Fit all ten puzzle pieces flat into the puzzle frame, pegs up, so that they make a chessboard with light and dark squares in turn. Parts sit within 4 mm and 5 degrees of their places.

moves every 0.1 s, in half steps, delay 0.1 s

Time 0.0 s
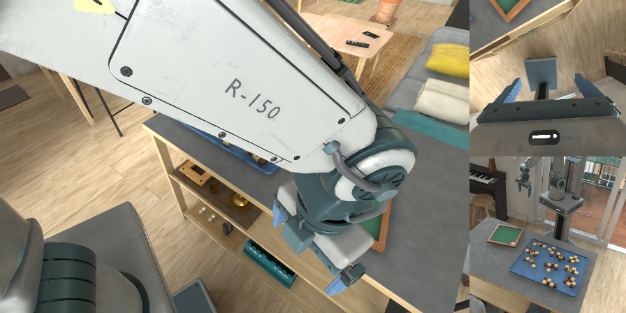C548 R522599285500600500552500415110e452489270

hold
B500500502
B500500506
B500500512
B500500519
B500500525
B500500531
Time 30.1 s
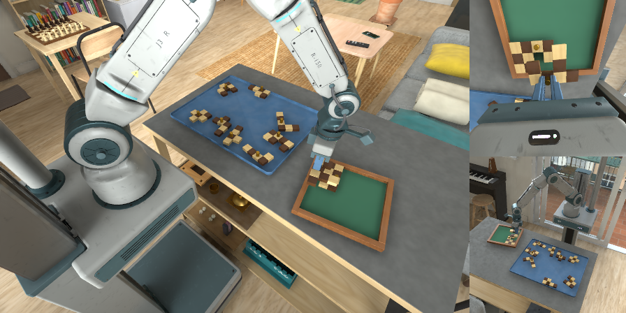C548 R555643363500600500453500412011e494520365

R503526497
R501526501
R500524503
R500518500
R500512500
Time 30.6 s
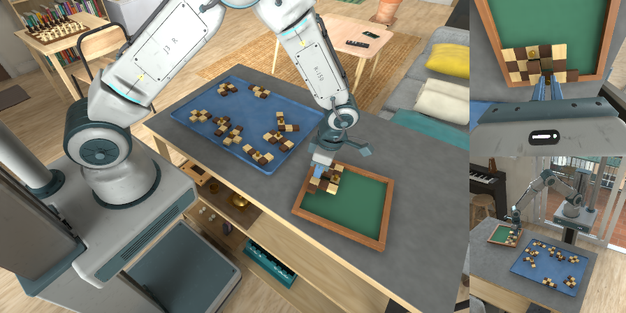C548 R556649361500600500451500413011e498524365

hold
hold
R500500500
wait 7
R501500501
R501502501
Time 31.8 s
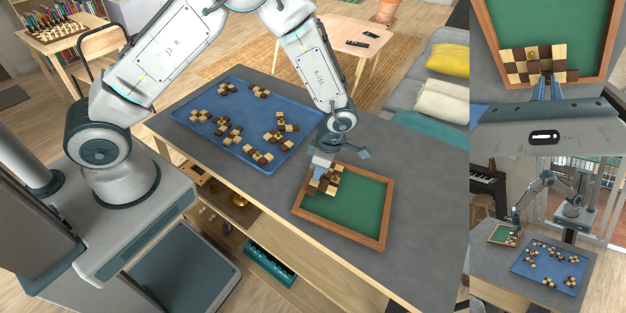C548 R556651361500600500451500413011e499525365

R499506501
R499508501
R499510499
R500510500
R500510500
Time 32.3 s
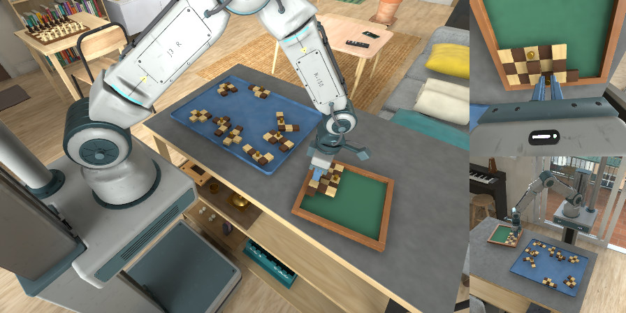C548 R556653362500600500451500413011e500526365

R500508500
R499506499
hold
hold
R500500500
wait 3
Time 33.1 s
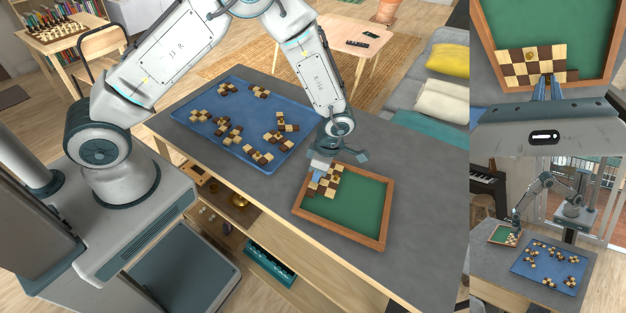C548 R556655362500600500451500413011e501527365

hold
hold
hold
R500500500500502500515
hold
R500500500500500500500
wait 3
R500492500
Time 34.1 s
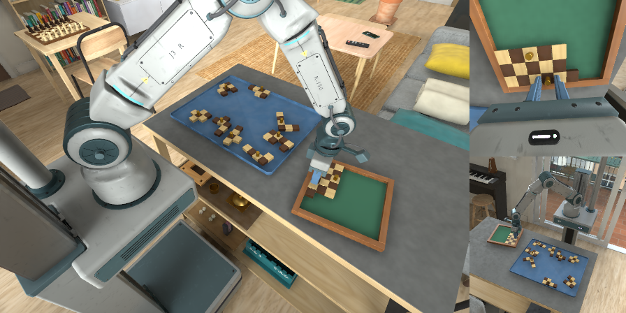C548 R556655362500600500451500413026e501527365

R500484500
R500474500
R499468501
R494462506500496500500
R486462511500490500500
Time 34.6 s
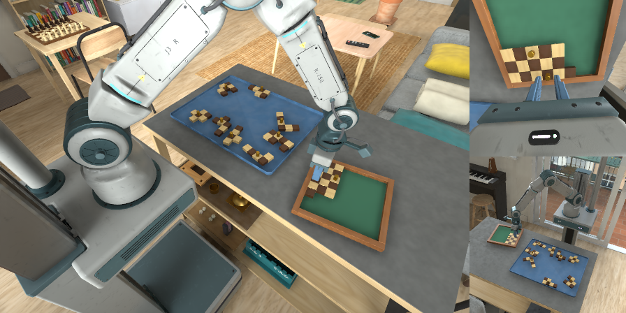C548 R556649362500600500451500413026e499525365

R475470520500480500500
R466480529500472500500
R459490536500466500500
R455496540499462501500
R454498541499462501500
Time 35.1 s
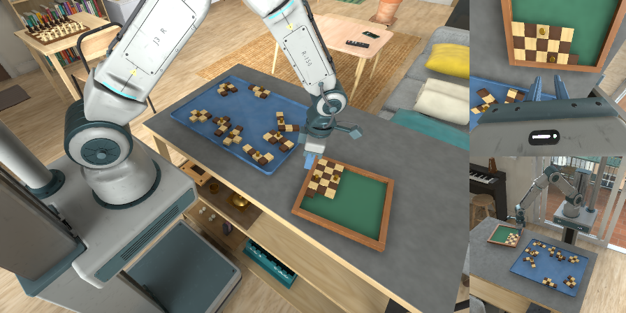C548 R548643368500600500472500404026e492518366

R454500541500462500500
R454500541500462500500
R452500540500460500500
R454498541500460500500
R454500539501460501500
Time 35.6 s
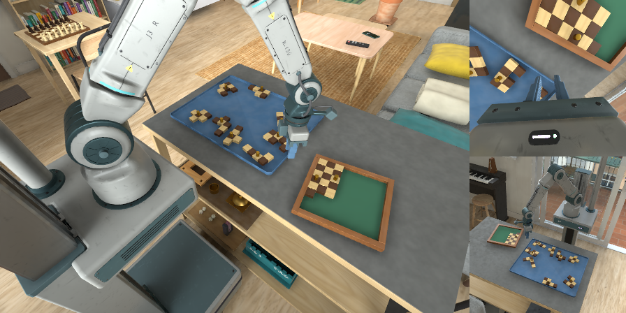C548 R536643379500600500507500400026e486513368

R454500539501462501500
R454500539500462500500
R451500541500462500500
R452500540500462500500
R455500540500460500500
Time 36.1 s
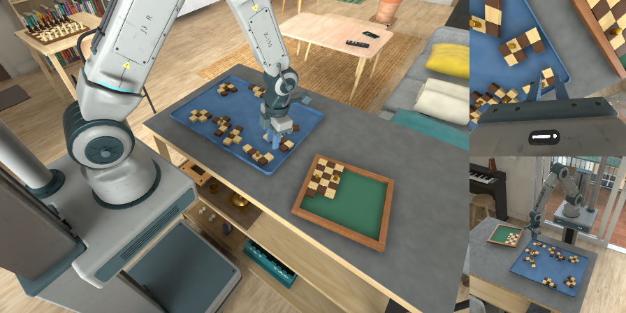C548 R524643389500600500540500408026e481510370

R455500540500460500500
R451500541500462500500
R452500540500462500500
R452500540500462500500
R455500540499460501500
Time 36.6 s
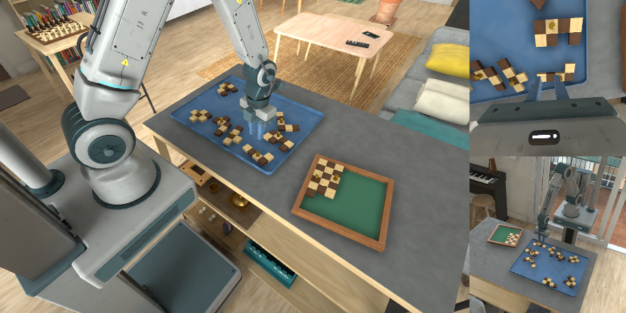C548 R512643400500600500570500428026e476508374

R452500540499460501500
R452498540500462500500
R452498540500462500500
R454500541501460501500
R454502541501462501500
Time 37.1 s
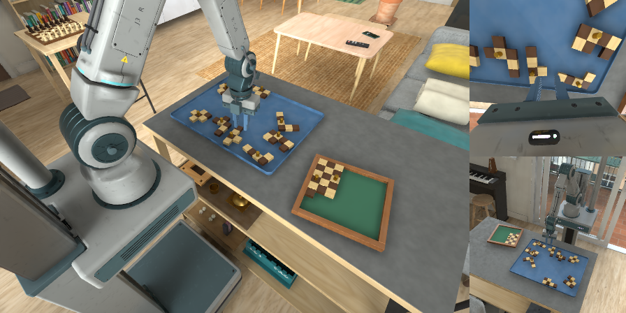C548 R499643410500600499590500457026e471507378

R452502540500462500500
R452500540500462500500
R452500540500460500500
R455500540500460500500
R452500540500462500500
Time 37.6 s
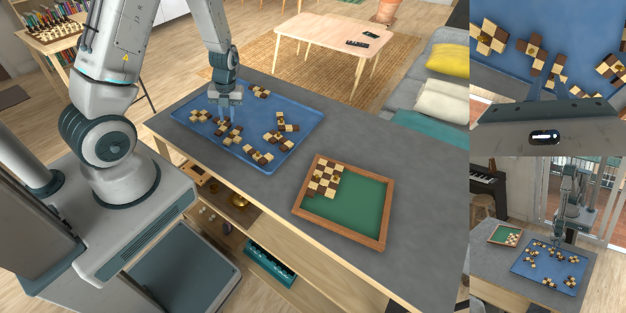C548 R487643421500600500600500491026e467507382

R452500540500462500500
R452500540500462500500
R455500540500462500500
R454500541501460501500
R454500541501460501500
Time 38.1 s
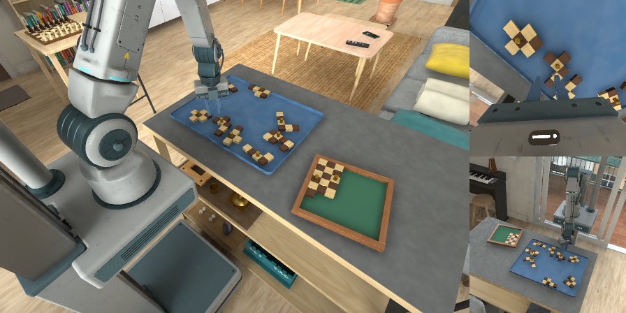C548 R475643431500600500597500525026e463508388

R454500541500462500500
R454504541500462500500
R452508540500462500500
R459514536500464500500
R463520531500470500500
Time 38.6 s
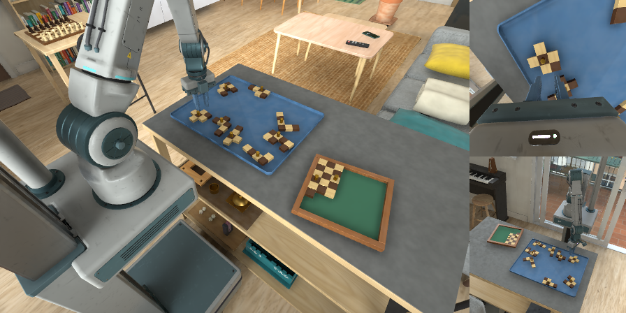C548 R462644442500600500582500557026e460511393

R475524523500478500500
R485522513500486500500
R493518504
R499512501
R501506501
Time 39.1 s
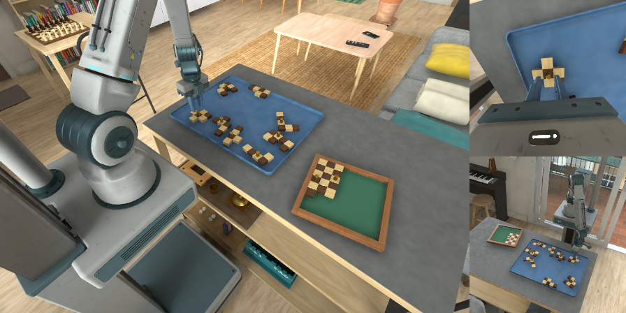C548 R457650446500600499573500568026e459516400

hold
R500500500
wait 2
R501506499
R501512499
R501518499
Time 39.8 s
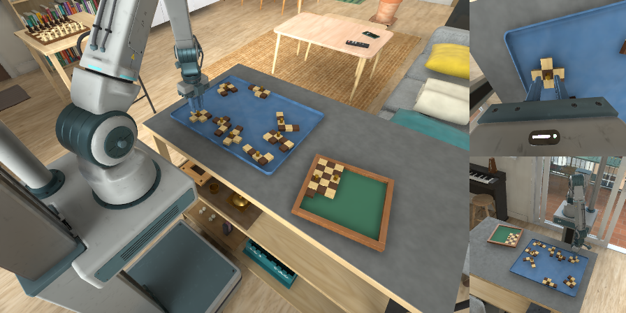C548 R458651446500600500573500568026e459516400

R500520500
R500520500
R501516501
R500510500
R500506500
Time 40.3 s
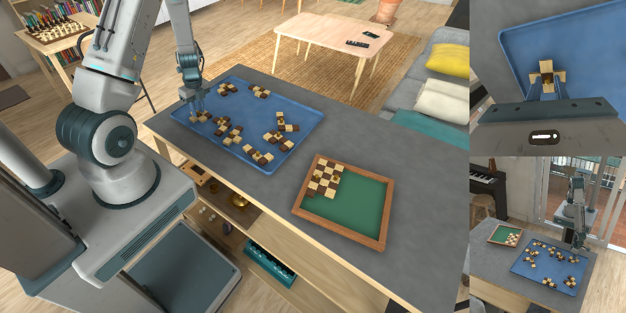C548 R458656446500600500573500568026e460519403

hold
hold
R500500500500500500474
hold
hold
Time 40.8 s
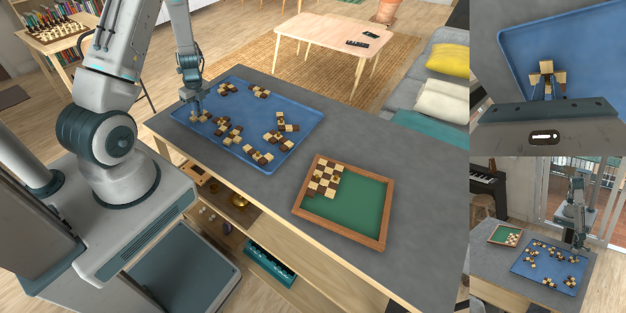C548 R458656446500600500573500568011e459520404

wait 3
R501490499
R501478499
R500464497
R500456497
R506450494500504500500
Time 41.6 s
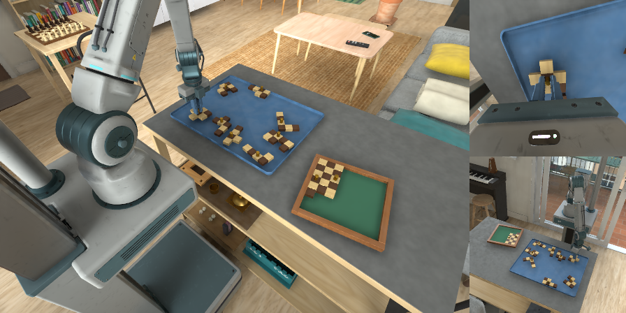C548 R458652446500600500573500568011e459517401

R513450487500510500500
R522458474500520500500
R532470464500528500500
R539486457500534500500
R544496453500536500500
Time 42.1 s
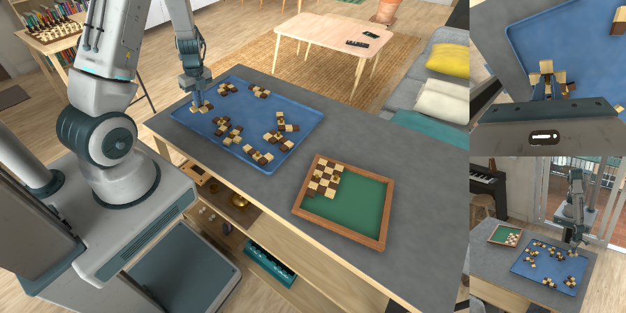C548 R462641441500600500581500558011e459509392

R545500452500538500500
R546498450500538500500
R545500449500540500500
R545500449500540500500
R545500449500538500500
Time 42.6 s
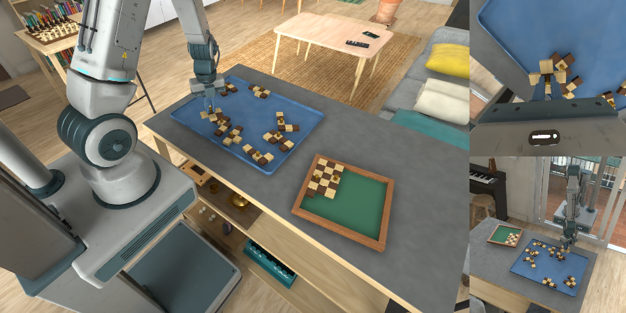C548 R474641428500600500596500528011e462506385

R543498450500538500500
R545500449499538501500
R546500450500538500500
R546500450500540500500
R543500450499540499500
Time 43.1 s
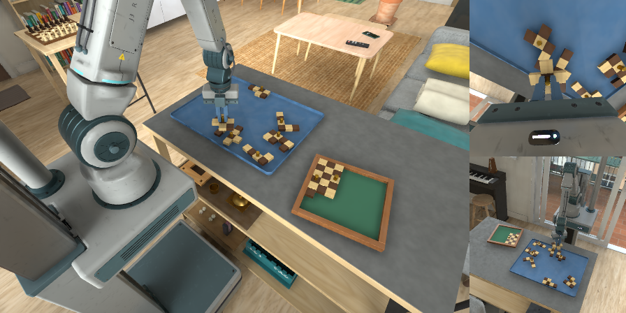C548 R486641415500600500600500493011e465505378

R545500452499538499500
R545500452500538500500
R546498450500538500500
R545498449500538500500
R545500449500538500500
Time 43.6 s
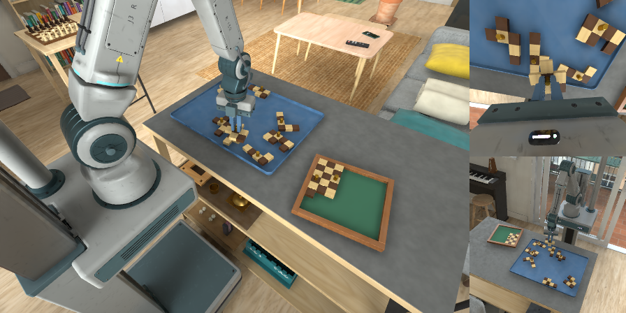C548 R497641402500600500591500459011e469504373

R546500450500540500500
R546500450500540500500
R546500450500538500500
R545500449500538500500
R545500449499538499500
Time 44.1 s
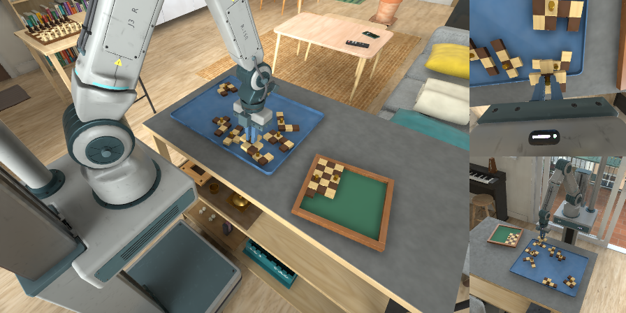C548 R509641390500600500571500430011e474504367

R543500450499540499500
R545500452500538500500
R545500449500538500500
R545500449500538500500
R543500450500540500500
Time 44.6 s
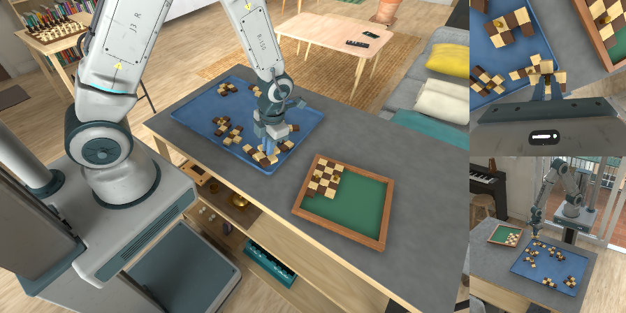C548 R521641376500600500543500410011e479506363

R545500452500540500500
R543500450500538500500
R543500450500538500500
R543498450499538499500
R546498450499538499500
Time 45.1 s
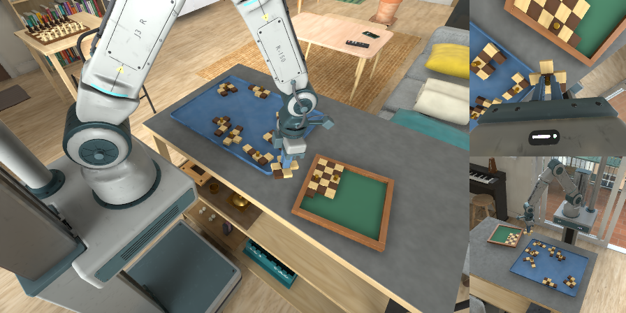C548 R532641364500600500509500400011e484509359

R546500450500540500500
R545500449500540500500
R545500449500538500500
R543500450500538500500
R541504453500534500500
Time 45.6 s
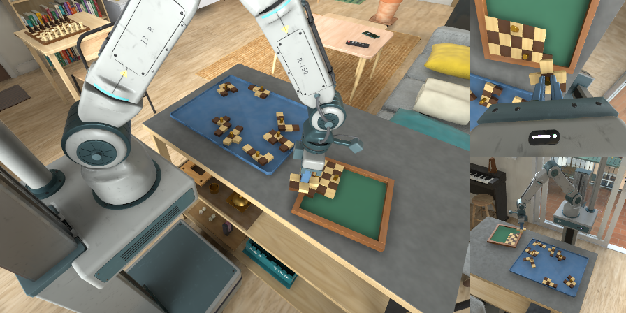C548 R544641350500600500474500403011e490513356

R534508460499530499500
R524516473499522499500
R515522484501514499500
R508526491
R503528497500502500500
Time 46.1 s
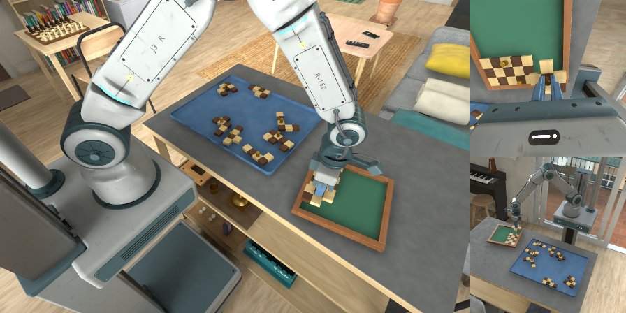C548 R552644342500600500452500412011e496518354

R499528501
R499526501
R500518500
R500512500
hold
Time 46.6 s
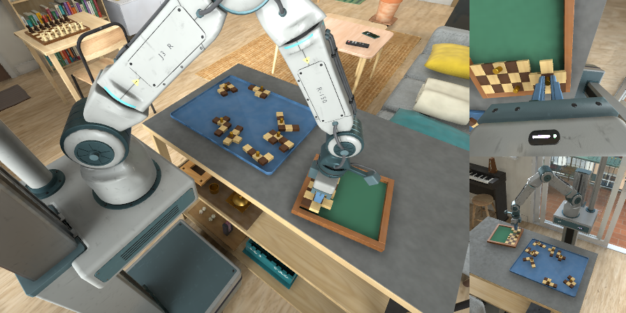C548 R552651341500600500451500413011e500522353

R500502500
hold
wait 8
R500502500
R500504500
R500506500
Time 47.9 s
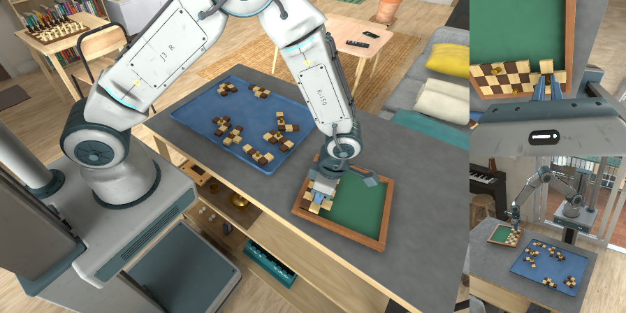C548 R552652341500600500452500413011e500523353

R500504500
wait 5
R500500500
hold
hold
R500504500
R500506497500498500500
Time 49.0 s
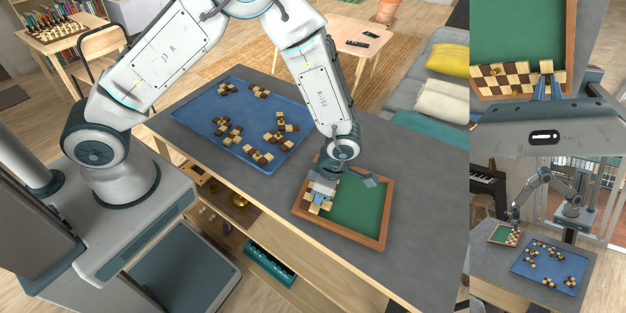C548 R553653341500600500452500413011e501523353

R500508497
R500510500
R500510500
R500506500
hold
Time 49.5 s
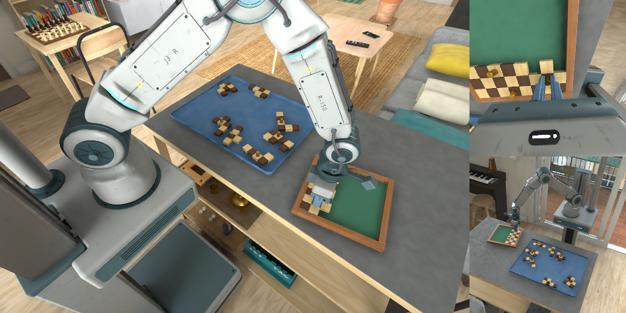C548 R553655341500600500452500412011e502525353

hold
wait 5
R499502499500500500515
hold
hold
hold
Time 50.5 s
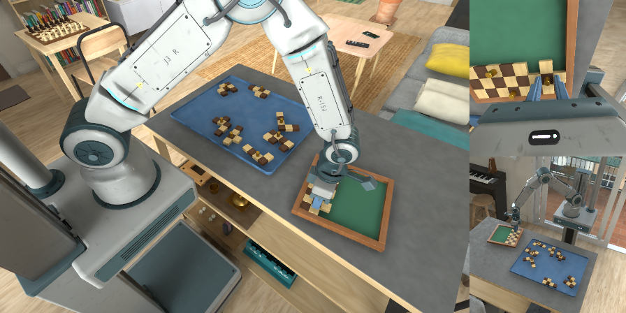C548 R552655341500600500452500412026e502525353

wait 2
R500492500
R500484500
R500472500
R500466503
R497462511500496500500
R490464521500490500500
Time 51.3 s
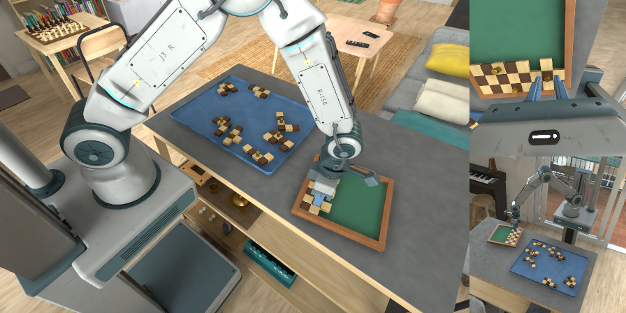C548 R553650341500600500452500412026e500522353

R482470538500480500500
R475480557500472500500
R469490571500464500500
R465498578500462500500
R465500581500460500500
